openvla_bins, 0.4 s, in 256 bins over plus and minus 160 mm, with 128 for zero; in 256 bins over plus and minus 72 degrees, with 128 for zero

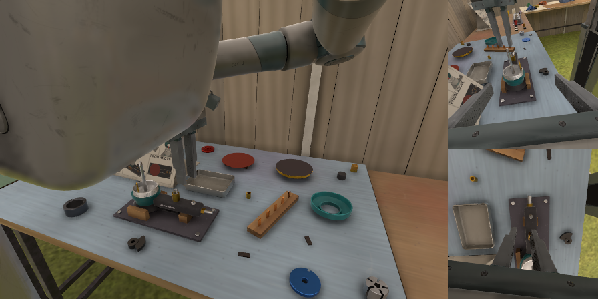R -94 65 594, 2 91 42, -55 37 -75, 28. L -343 49 633, 85 50 -16, -39 40 -83, 128. Base. Camera 431, -2 -91 -42

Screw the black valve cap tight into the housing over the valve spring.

192 118 148 128 152 139 62 128 128 128 128 128 128 255 128 128 128
